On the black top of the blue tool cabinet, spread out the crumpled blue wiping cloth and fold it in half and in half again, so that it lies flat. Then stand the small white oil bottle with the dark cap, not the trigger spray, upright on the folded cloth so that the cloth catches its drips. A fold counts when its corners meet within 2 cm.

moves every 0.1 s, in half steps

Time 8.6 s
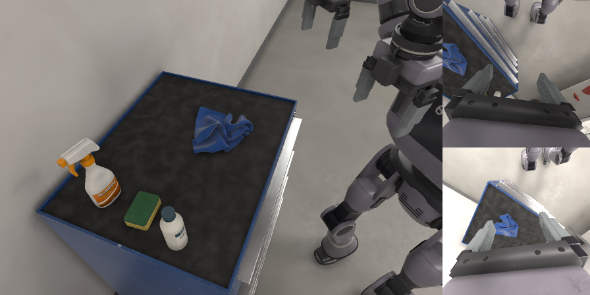C549 R559593423500600500537500407094e603554477 L571594352500600501538501408094e616552297

hold
hold
R497500503498504501500
R491500507494512500500
R485498513492520500500
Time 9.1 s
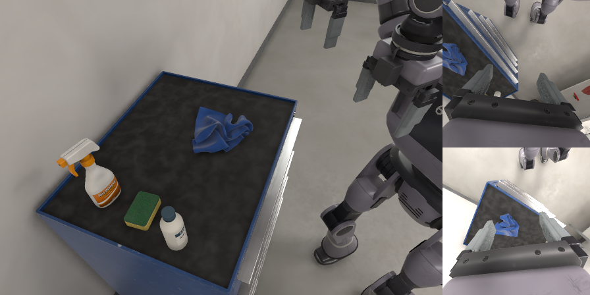C549 R558593424500600497532497405094e603555478 L571594352500600501538501408094e616552297

R480498518488528501500
R475500522485534500500e498526523
R470502527481542497500e496534528
R464506533478550496500e496538530
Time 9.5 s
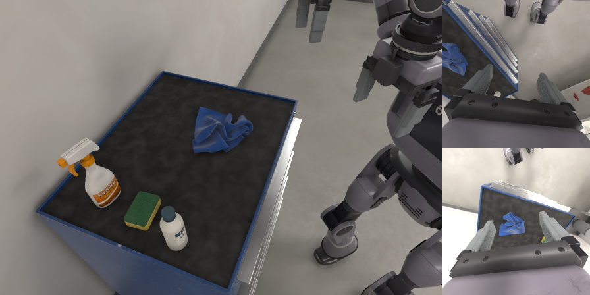C549 R552593429498599485505485401094e603560482 L571594352500600501538501408094e616552297

R458508537475556493500e497544532
R455514540474560489500e492550531
R450522543473566485500e490558532
R449532546471570479500e486564531
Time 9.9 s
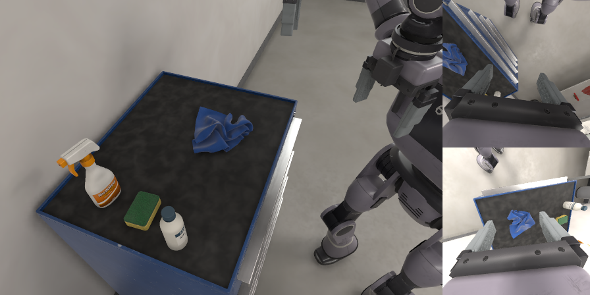C549 R542597438496594467459468414094e602571489 L571594352500600501538501408094e616552297

R446542544472572475500e483566528
R443552539470574469500e477570523
R441564533471574463500e471574516
R441576525473574456500e465574510
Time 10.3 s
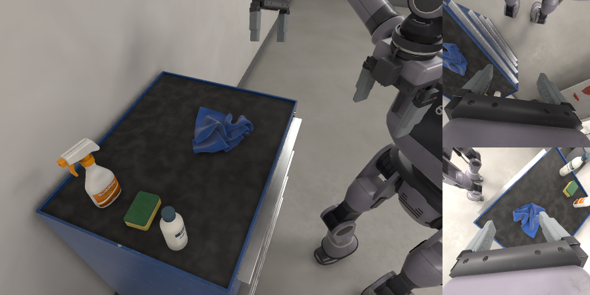C549 R530609446496586448415470457094e597586494 L571594352500600501538501408094e616552297

R440584515476572451500e459576503
R440592500480570445500e453576495
R442600487483568440500e446572486
R446606472489564439500e446572480
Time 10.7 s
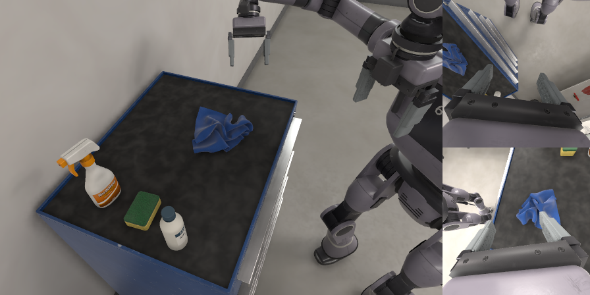C549 R517629445501578437401508507094e587602493 L571594352500600501538501408094e616552297

R449606458495560437500e439570469
R453606445500558435500e439554461
R456600433507554438500e434540452
R462598425514552438500e434538444
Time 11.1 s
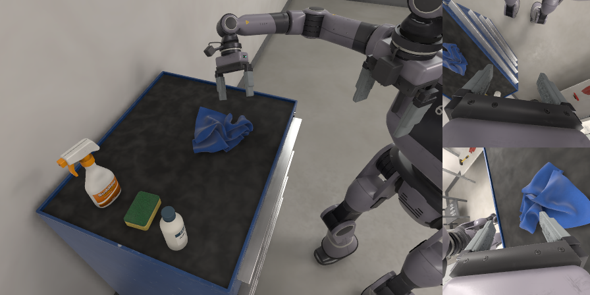C549 R507651433511576436425549545094e574614485 L571594352500600501538501408094e616552297

R467590422521550442500e437528439
R471582421526548447500e440520434
R472570425531546456500e443512431
R473560429535546461500e446502428
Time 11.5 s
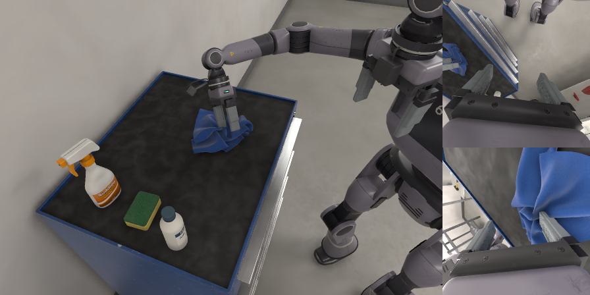C549 R501667416520582446467558575094e560619471 L571594352500600501538501408094e616552297

R472548437539546468500e450492427
R469540449541546476500e457484429
R466530460541544484500e466478433
R464526469541544490500e471478433
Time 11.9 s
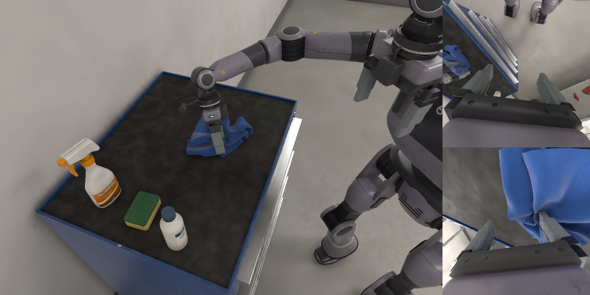C549 R494674406519592466504534594094e550616455 L571594352500600501538501408094e616552297

R459520478539544497500e476478438
R456508490535544505500e481476447
R454494499532542510500e487472454
R455482502529540513500e485470454
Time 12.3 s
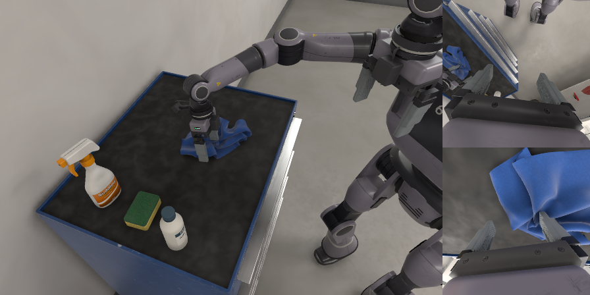C549 R485674405508599487534510594094e545610443 L571594352500600501538501408094e616552297

R455476504525536514500e493472460
R459472508521532515500e495476468
R463472508519528515500e498476470
R467474509515522515500e497476474
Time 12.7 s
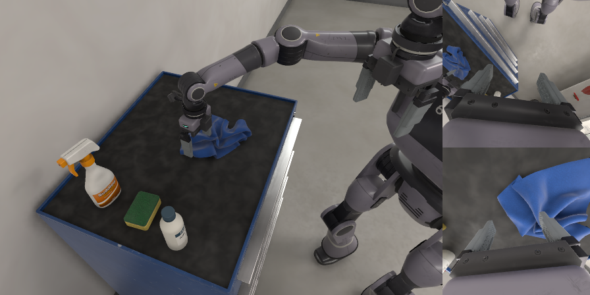C549 R476668406496600502554501584094e544605435 L571594352500600501538501408094e616552297

R473476506512518513500e498482480
R481480505509514510500
R488486503506508507500
hold
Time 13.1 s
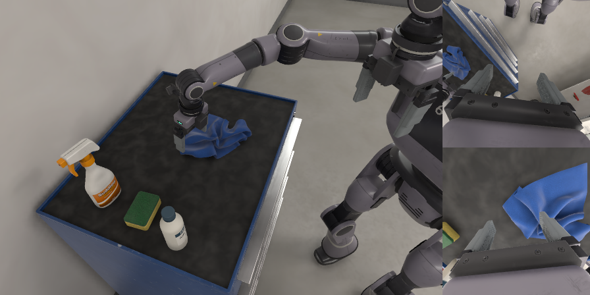C549 R473664407490599508561500579094e544602432 L571594352500600501538501408094e616552297

hold
R498504499501500502460
R481514497511498516460
R460526493521496531460
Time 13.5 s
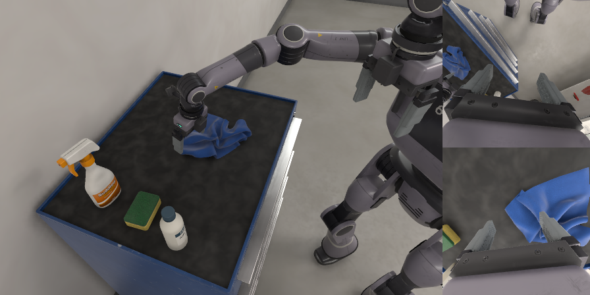C549 R470666407483598513560500580084e544602431 L571594352500600501538501408094e616552297

R450534491527494538500
R452538493527496538460
R469542494518496526500
R488540495
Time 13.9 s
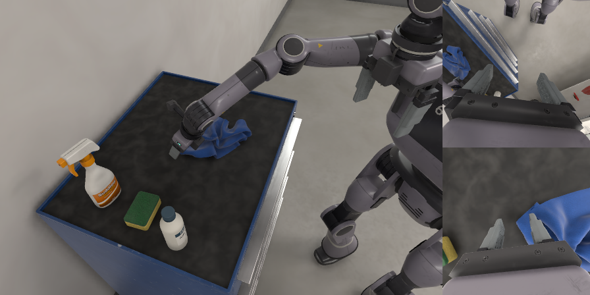C549 R462674405462588527558500581053e543606425 L571594352500600501538501408094e616552297

R498534501
R500526500500500500478
R501514502
R502512501499500498491
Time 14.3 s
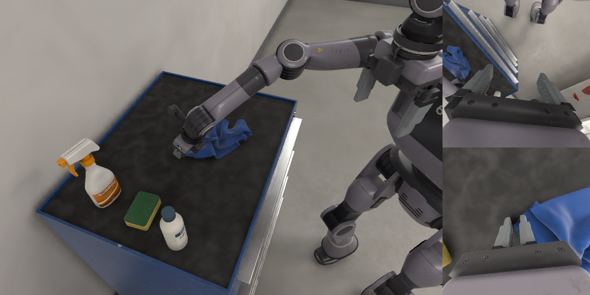C549 R462678406461588528558500581010e543609423 L571594352500600501538501408094e616552297

R504512505
R506512507499500498495
R507512509499500498495
R507512509
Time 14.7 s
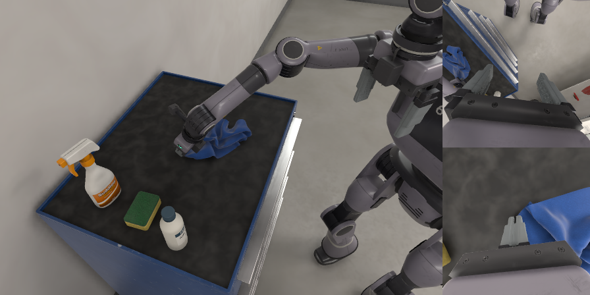C549 R462678406461588527558501581003e543609425 L571594352500600501538501408094e616552297

R507510510
R507510510
hold
hold
hold
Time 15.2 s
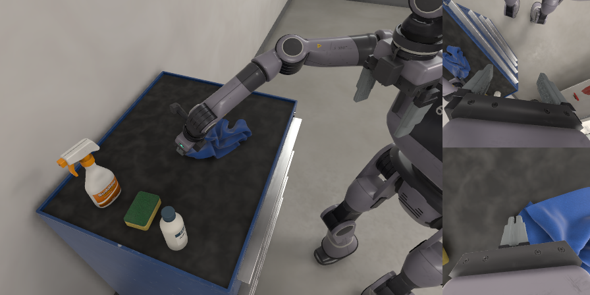C549 R463678407461588527558501581003e543608427 L571594352500600501538501408094e616552297

R498484501
R493462498498500499500
R480448489489502505500
R470454482476506509500
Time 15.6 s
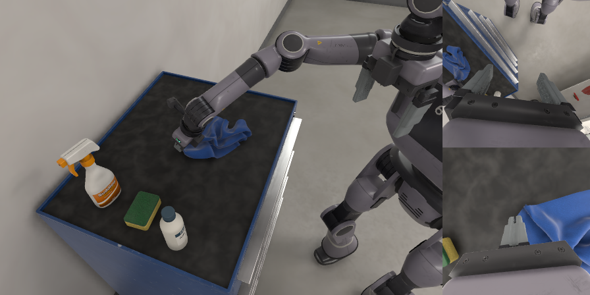C549 R461671406461589524558504581003e543605428 L571594352500600501538501408094e616552297

R457470475458510514500
R453490474447512519500
R458498477451510518500
R470500482462506513500
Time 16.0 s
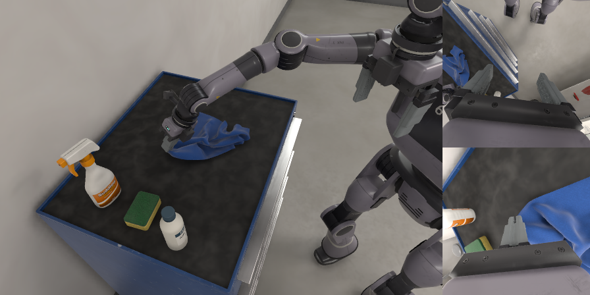C549 R452668401451587498562536570003e543607432 L571594352500600501538501408094e616552297

R482500488479504508500
hold
hold
hold
hold
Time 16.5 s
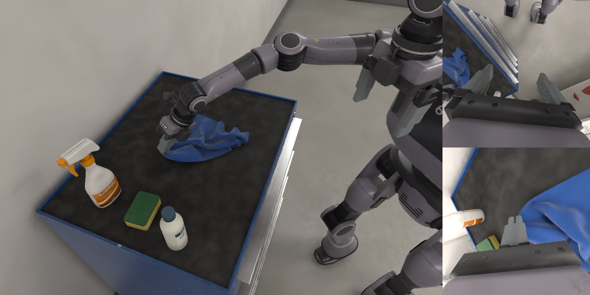C549 R450668400448585492561544565003e544608433 L571594352500600501538501408094e616552297

R497514497506498507500
R494528493512494511500
R493542490514494513500
R491542490514496513511
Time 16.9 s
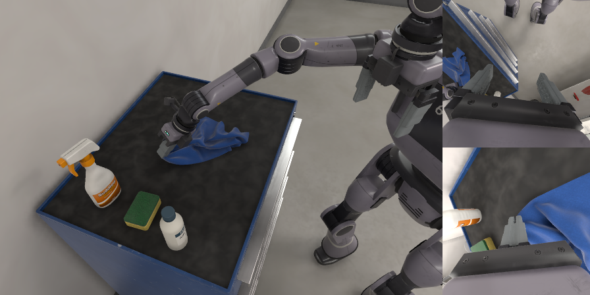C549 R449673399443582496557543570003e544610431 L571594352500600501538501408094e616552297

R494528493509496508500
hold
hold
hold
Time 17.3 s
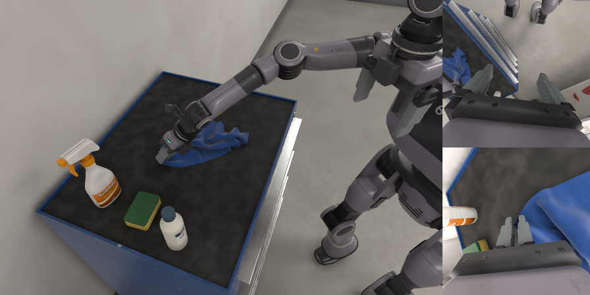C549 R448676398440580498554542573014e544612429 L571594352500600501538501408094e616552297

hold
hold
hold
R504488499
R506472498
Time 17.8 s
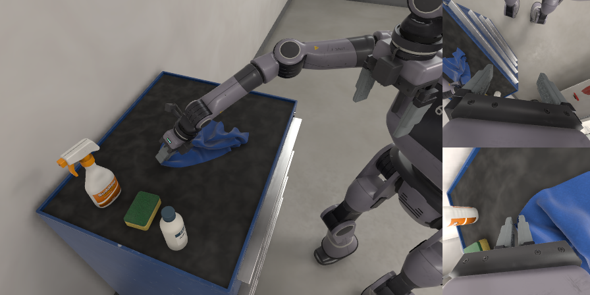C549 R448674398440580498554543573014e544612429 L571594352500600501538501408094e616552297

R506454498
R506442500502498499514
R519444503505488495500e502454529
R537454504509474487500
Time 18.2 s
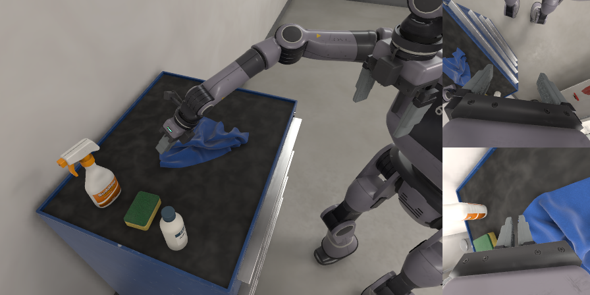C549 R451663398442582496551539577014e544604434 L571594352500600501538501408094e616552297

R554474508516454477500
R569490508524436468500
R580498511527426463500
R587498513527422463500
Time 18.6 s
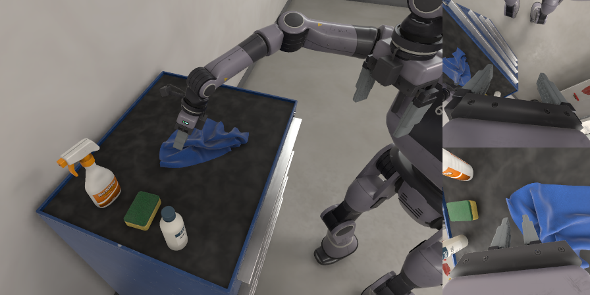C549 R466661400466594489516517597028e545599442 L571594352500600501538501408094e616552297

R585496513527424463500
R581496514527424463500
R581500514526422466500
R585504515521420471500
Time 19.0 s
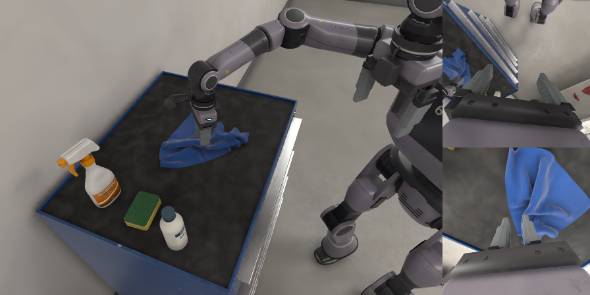C549 R484660403495600497462501593028e546598444 L571594352500600501538501408094e616552297

R595512519514420484500
R601518519505418495500
R585518515500432500500
R559514510500450500500e521494544
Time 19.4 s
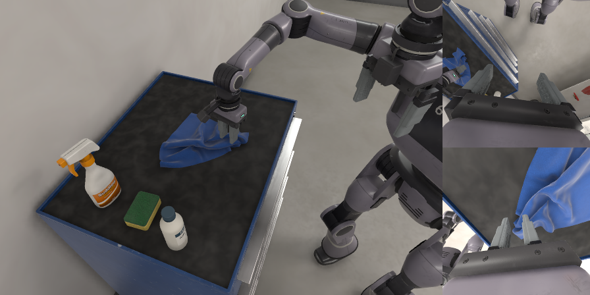C549 R502663406499600500420500560028e551597457 L571594352500600501538501408094e616552297

R530510504499472498500e509496518
R511504501499490498500
hold
hold
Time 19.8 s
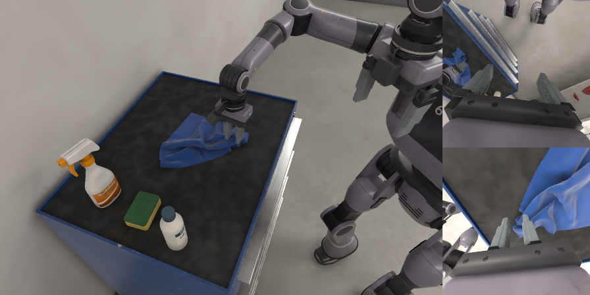C549 R505664406500600500416500553028e552597460 L571594352500600501538501408094e616552297

R498506499500484500500
R496512499500464500500
R494518502500446500500
R492522502500434500500
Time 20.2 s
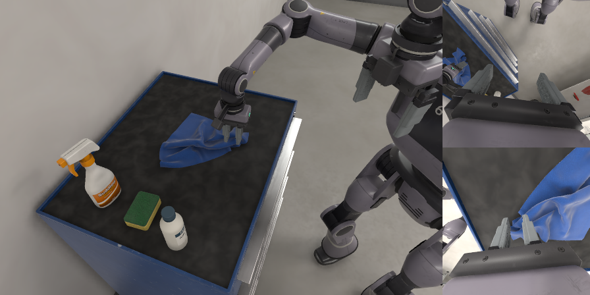C549 R504667407500600500404500527028e552598459 L571594352500600501538501408094e616552297

R492526502500426500500
R492526502501424502500
R494524500501432502500
R496524499500444500500
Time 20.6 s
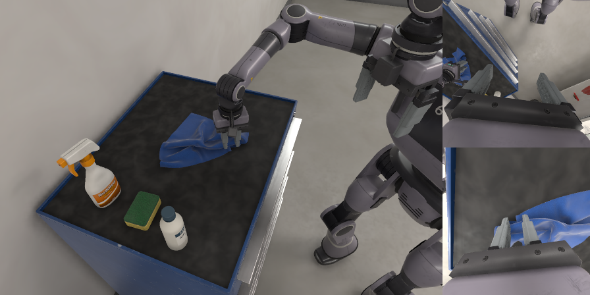C549 R503672407500600500403500476028e551601458 L571594352500600501538501408094e616552297

R496530501500466500500
R499534502
R500530500e499504496
R500524500500500500490
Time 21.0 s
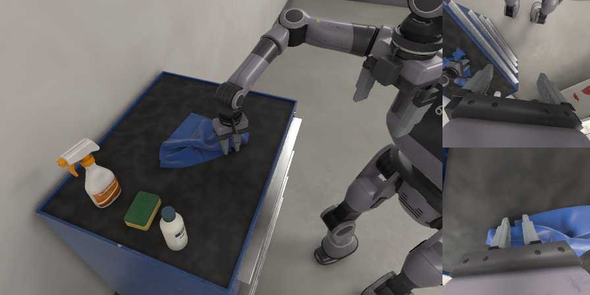C549 R502679407500600500406500467028e550604457 L571594352500600501538501408094e616552297

R498512499
R498506501500500500490
R496506499
R493504498499502498490
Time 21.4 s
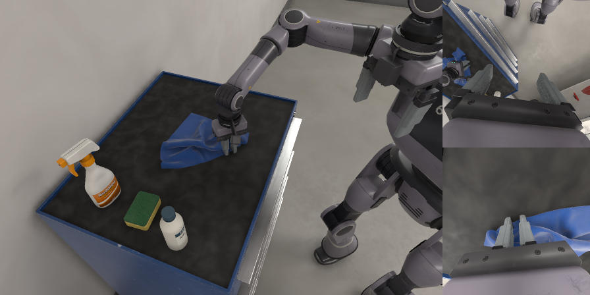C549 R501679406499600500406499466016e550604456 L571594352500600501538501408094e616552297

R493504498499502498491
R493504498500500500492
R494504500500500500495
R494504500
